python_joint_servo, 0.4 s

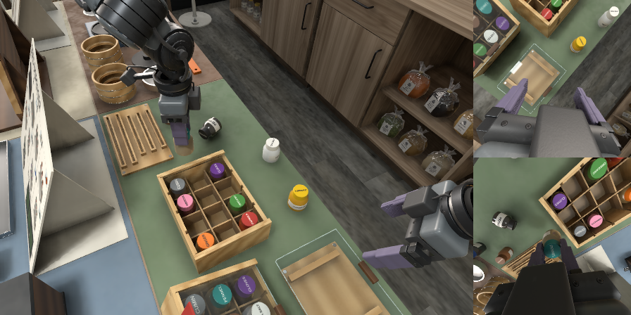R joints 54 43 -97 109 -66 -35 42, 311 -186 947, 0 0 -100, 95 32 0, 33. L joints 30 40 -42 78 -80 -16 1, 430 228 969, -11 -41 -91, -97 25 0, 94. Torso joints 654. Base. Camera 711 61 1415, -61 -19 -77, -31 95 1
right.servo_j([0.938, 0.742, -1.701, 1.895, -1.149, -0.614, 0.729])
right.gripper.move(0.033)
left.servo_j([0.529, 0.690, -0.726, 1.369, -1.399, -0.278, 0.021])
left.gripper.move(0.094)
torso.move(0.654)
base.move(0.000, 0.000, 0.000)

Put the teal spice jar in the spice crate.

right.servo_j([0.913, 0.700, -1.639, 1.852, -1.199, -0.615, 1.026])
right.gripper.move(0.023)
